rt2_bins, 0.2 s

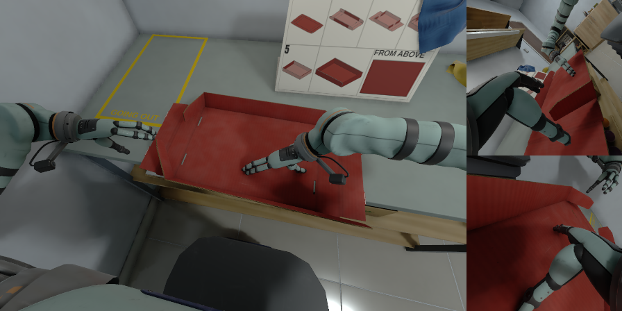R 396 -37 775, 1 -2 -100, -16 99 -2, 81, tips 12 -32 89, 22 117 85, 11 127 87. L 367 309 877, 17 -47 -87, -29 82 -50, 81, tips 13 11 103, 18 -90 104, 3 -89 106. Base. Head 12 48. Camera 196 18 1237, 44 14 -89, 20 -98 -5

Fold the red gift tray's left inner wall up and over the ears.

0 128 128 128 128 128 128 1 128 128 128 128 128 128 122 130 127 127 130 128 128 128 128 0 128 128 128 128 128 128 128 128 128 128 128 128 128 128
